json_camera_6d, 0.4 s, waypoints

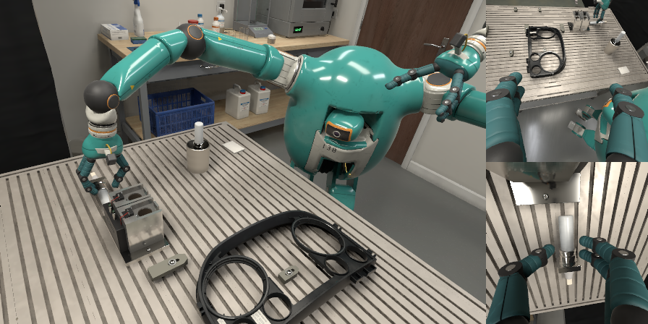R -355 58 788, -20 86 48, -78 16 -61, 36, tips 0 -28 145, 12 26 146, -12 26 147. L 399 -148 712, -75 64 12, -39 -59 71, 126, tips 0 75 145, 12 -74 147, -12 -74 147. Camera 563, 8 -83 -54
{"right": {"position": [-0.355, 0.058, 0.788], "rotation": [0.596, 0.491, -0.635, -0.779, 0.162, -0.606], "gripper": 0.036, "thumb": [0.000, -0.028, 0.145], "index": [0.012, 0.026, 0.146], "middle": [-0.012, 0.026, 0.147]}, "left": {"position": [0.399, -0.148, 0.712], "rotation": [-0.526, -0.485, -0.699, -0.392, -0.590, 0.705], "gripper": 0.126, "thumb": [0.000, 0.075, 0.145], "index": [0.012, -0.074, 0.147], "middle": [-0.012, -0.074, 0.147]}}

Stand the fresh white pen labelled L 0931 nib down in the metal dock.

{"right": {"position": [-0.361, 0.085, 0.803], "rotation": [0.602, 0.488, -0.632, -0.774, 0.164, -0.611], "gripper": 0.030, "thumb": [0.000, -0.025, 0.145], "index": [0.012, 0.024, 0.146], "middle": [-0.012, 0.023, 0.146]}, "left": {"position": [0.399, -0.148, 0.712], "rotation": [-0.526, -0.485, -0.699, -0.392, -0.591, 0.705], "gripper": 0.126, "thumb": [0.000, 0.075, 0.145], "index": [0.012, -0.074, 0.147], "middle": [-0.012, -0.074, 0.147]}}
